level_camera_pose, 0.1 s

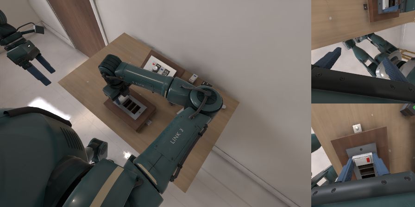R -134 577 309, -1 100 1, 63 0 78, 49. L -394 458 338, 38 87 -32, 39 -47 -80, 110. Base. Camera 647, 2 90 44, 100 -2 0
R466644327499600501563500578049 L402614334538587468539453420110 B500500500

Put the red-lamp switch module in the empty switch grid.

R467646327500600500563500578039
